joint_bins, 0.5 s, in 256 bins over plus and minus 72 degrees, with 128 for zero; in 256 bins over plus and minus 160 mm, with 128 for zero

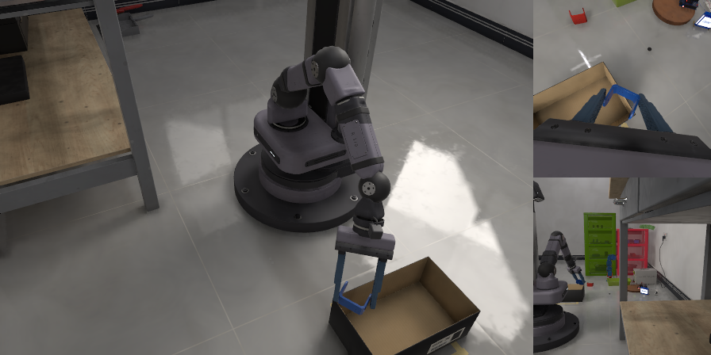R joints -85 44 89 -39 28 66, 186 583 178, 32 39 -86, 78 -63 1, 75. Torso joints 86. Camera 635 1026 1073, -33 -68 -66, -90 44 0

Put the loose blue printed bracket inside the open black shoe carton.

111 148 112 122 120 127 129 128
